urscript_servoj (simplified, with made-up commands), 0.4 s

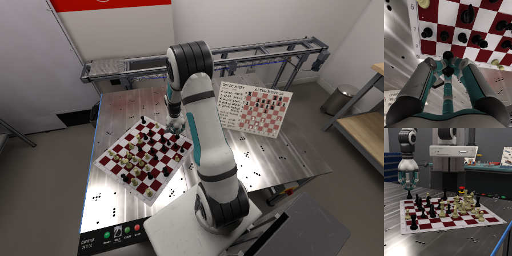R joints 16 39 109 0 32 7, 545 -136 106, 0 0 -100, 92 -39 0, 9, tips 0 -12 147, 12 -4 147, 8 11 146, -7 10 148, -12 -4 147. Torso joints 762. Base. Camera 3 142 902, 50 -36 -78, -58 -81 0
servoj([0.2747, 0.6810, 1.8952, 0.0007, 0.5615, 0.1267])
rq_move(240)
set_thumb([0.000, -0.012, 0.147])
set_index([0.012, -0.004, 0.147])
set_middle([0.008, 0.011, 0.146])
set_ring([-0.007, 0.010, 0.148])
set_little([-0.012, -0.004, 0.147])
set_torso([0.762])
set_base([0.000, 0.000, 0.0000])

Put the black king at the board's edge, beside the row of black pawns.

servoj([0.2986, 0.7437, 1.9099, -0.0074, 0.4853, 0.1098])
rq_move(255)
set_thumb([0.000, 0.000, 0.140])
set_index([-0.004, 0.002, 0.137])
set_middle([0.000, -0.001, 0.138])
set_ring([0.003, -0.005, 0.136])
set_little([0.003, 0.001, 0.137])
set_base([0.000, 0.000, -0.0003])
